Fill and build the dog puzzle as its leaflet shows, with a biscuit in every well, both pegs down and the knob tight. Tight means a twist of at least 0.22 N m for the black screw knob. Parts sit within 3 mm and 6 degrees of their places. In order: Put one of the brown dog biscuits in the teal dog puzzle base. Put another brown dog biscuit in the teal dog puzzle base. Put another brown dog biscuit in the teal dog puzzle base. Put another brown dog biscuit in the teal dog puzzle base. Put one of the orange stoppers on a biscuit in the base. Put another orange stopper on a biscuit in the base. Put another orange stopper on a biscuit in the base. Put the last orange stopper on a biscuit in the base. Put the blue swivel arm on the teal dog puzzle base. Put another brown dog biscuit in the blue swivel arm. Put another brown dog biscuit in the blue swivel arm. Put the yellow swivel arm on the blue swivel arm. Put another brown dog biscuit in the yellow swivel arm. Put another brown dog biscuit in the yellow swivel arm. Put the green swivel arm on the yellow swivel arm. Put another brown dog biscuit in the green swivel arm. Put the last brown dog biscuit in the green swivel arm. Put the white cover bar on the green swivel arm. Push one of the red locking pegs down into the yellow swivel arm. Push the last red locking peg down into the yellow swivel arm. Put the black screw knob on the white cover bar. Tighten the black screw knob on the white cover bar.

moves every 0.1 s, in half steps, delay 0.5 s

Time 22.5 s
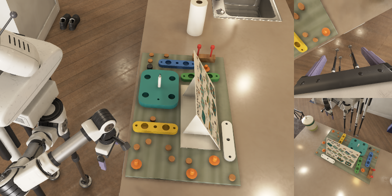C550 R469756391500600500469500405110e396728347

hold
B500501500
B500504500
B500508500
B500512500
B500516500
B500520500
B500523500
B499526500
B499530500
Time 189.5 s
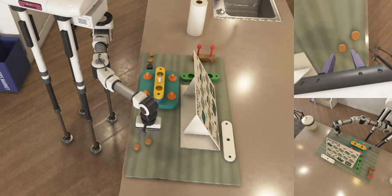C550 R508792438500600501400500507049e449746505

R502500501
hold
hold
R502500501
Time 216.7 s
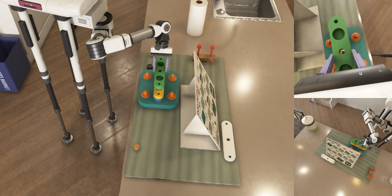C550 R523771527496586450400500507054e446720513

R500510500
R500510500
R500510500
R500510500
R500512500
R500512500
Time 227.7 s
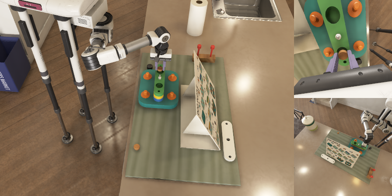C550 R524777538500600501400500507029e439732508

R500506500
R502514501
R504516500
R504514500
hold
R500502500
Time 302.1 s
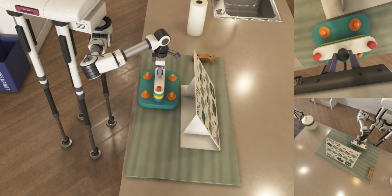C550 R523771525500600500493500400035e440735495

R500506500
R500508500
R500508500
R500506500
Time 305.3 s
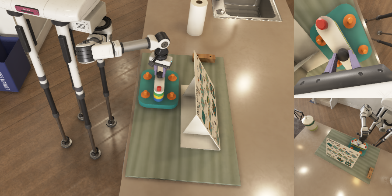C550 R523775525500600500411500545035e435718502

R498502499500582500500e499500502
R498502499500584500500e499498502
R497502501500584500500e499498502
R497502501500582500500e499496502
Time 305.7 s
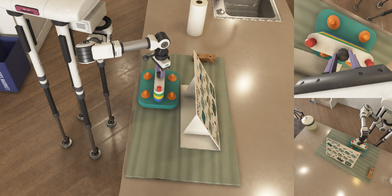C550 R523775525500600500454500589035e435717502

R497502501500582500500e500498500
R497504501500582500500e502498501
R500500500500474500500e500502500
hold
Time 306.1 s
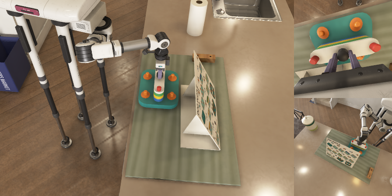C550 R523775524501600500515500599035e435717503

hold
R500500500500500500500
hold
R500500500500500500514
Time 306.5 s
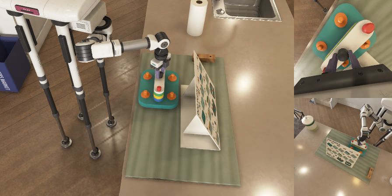C550 R523775524501600499570500571035e435716503

R500500500500500500509
hold
hold
hold
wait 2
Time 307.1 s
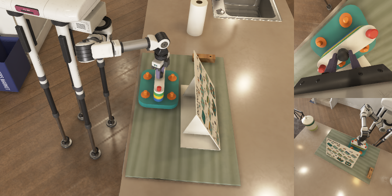C550 R523775524501600500549500587035e435716503

hold
Re501508494
Re505534482
Re510556473
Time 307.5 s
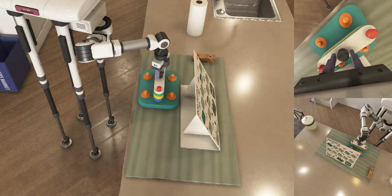C550 R523775524501600500549500587044e435716503

Re514564474
Re515564476
Re518566478
Re517556484
hold
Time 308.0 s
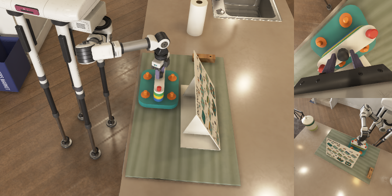C550 R523775524501600500549500587044e436719501

hold
hold
hold
R500500500500500500496
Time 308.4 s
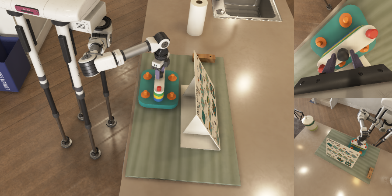C550 R523775524501600500549500587044e439734496

hold
hold
R500500500500500500496
hold
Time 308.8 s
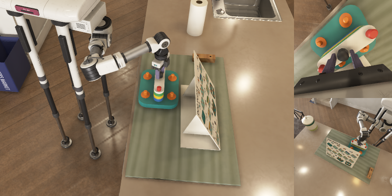C550 R523775524501600500549500587044e440737495

R500500500500500500496
hold
R500500500500500500496
hold
hold
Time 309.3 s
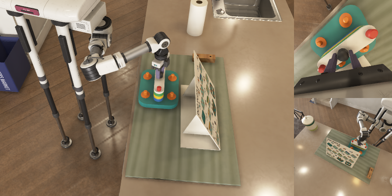C550 R523775524501600500549500587037e440737495

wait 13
R500500500500502500500
R500500500500514500500
R500500500500526500500
R500500500500530500500
R500500500500530500500
R500500500500530500500
R500500500500530500500
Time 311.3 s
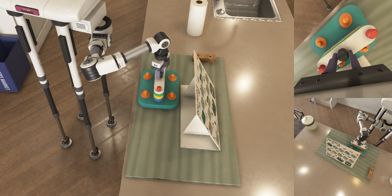C550 R523775524501600500550500587035e440737495

R500500500500532500500
R500500500500532500500
R500500500500530500500
R500500500500530500500
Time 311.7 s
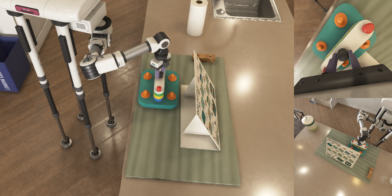C550 R523775524501600500567500575035e439735495

R500500500500530500500
R500500500500530500500
R500500500500530500500
R500500500500530500500
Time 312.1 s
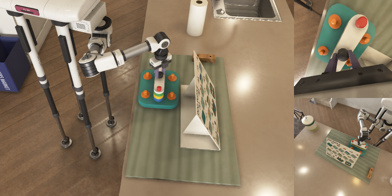C550 R523775524501600499581500559035e438732496

R500500500500530500500
R500500500500530500500
R500500500500530500500
R500500500500528500500
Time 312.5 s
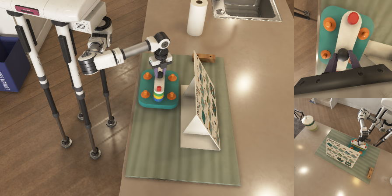C550 R523775524501600499593500537035e438729497

R500500500500516500500
hold
hold
R500500500500500500519
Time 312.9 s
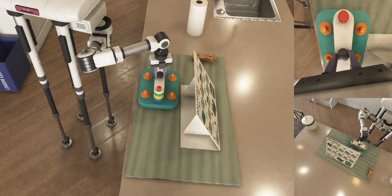C550 R523775524500600499599500514035e437726498

hold
hold
hold
hold
hold
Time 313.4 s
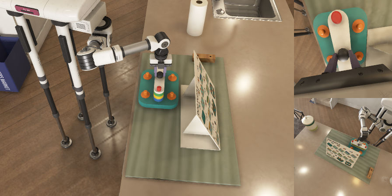C550 R523775524500600499600500501035e437725499

hold
hold
hold
hold
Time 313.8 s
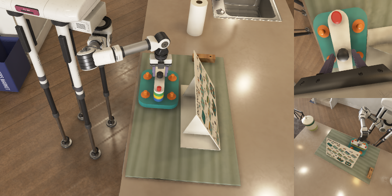C550 R523775524500600499600500501054e437725499

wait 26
Re504518493
Re512550482
Re519572476
Re525578479
Re530580482
Re530580486
Re538578493
Re531566496
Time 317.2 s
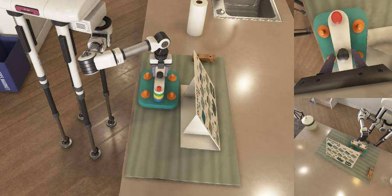C550 R523775524500600499600500502054e438730497

Re521536500
hold
hold
hold
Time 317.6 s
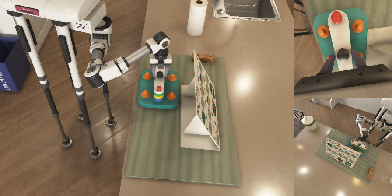C550 R523775524501600499600499501054e444747493

R500500500500486500500
R500500500500462500500
R500500500500444500500
R500500500500438500500
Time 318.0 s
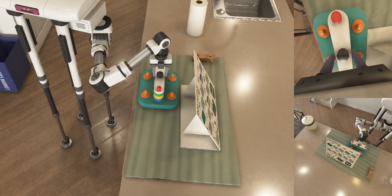C550 R523775524500600499600500501054e448756493

R500500500500438500500
R500500500500440500500
R500500500500440500500
R499500502500440500500
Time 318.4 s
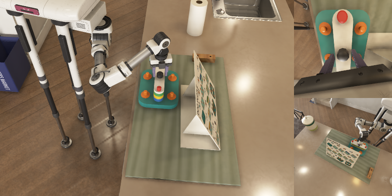C550 R523775524500600499599500515054e448757493

R499500502500440500500
R500500500498438499500
R502500501498438499500
R502500501500440500500
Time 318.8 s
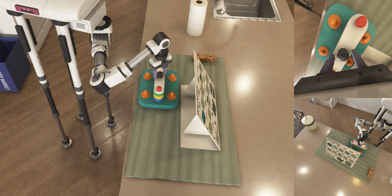C550 R523775524501600499578500562054e449758493

R500500500500440500500
R500500500500440500500
R500500500500438500500
R501500498500438500500
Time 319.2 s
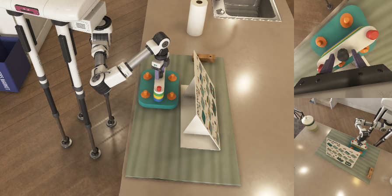C550 R523775524501600499547500588054e449758493

R501500498500440500500
R500500500500440500500
R500500500500440500500
R500500500500438500500
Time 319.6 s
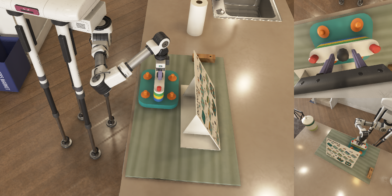C550 R523775525502600500497500600054e449758493

R498500499498438499500
R498500499498440499500
R500500500499440502500
R502500501499440502500
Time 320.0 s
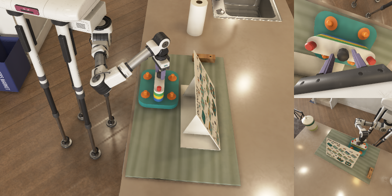C550 R523775524501600500458500591054e449759493

R502500501500440500500
R500500500500438500500
R498500499500438500500
R500500500500454500500
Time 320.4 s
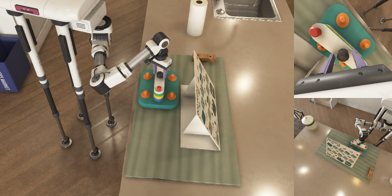C550 R523775524502600500421501562054e449759493

R500500500500478500500
hold
hold
hold
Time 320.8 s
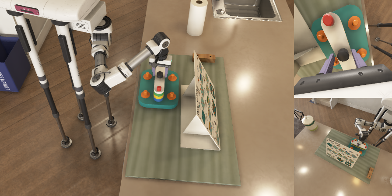C550 R523775525501600500401501514054e449758493

hold
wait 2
R502500501500500500496
hold
hold
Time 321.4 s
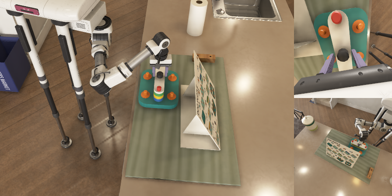C550 R523775525501600501400501499054e449758493

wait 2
R500500500500500500496
hold
R499500502500500500496
hold
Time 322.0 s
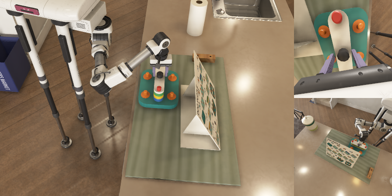C550 R523775525501600501400501499051e449758493

R500500500500500500496
hold
R500500500500500500496
hold
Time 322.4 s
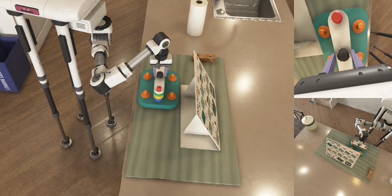C550 R523775525501600501400501499042e449758493

R500500500500500500496
hold
hold
hold
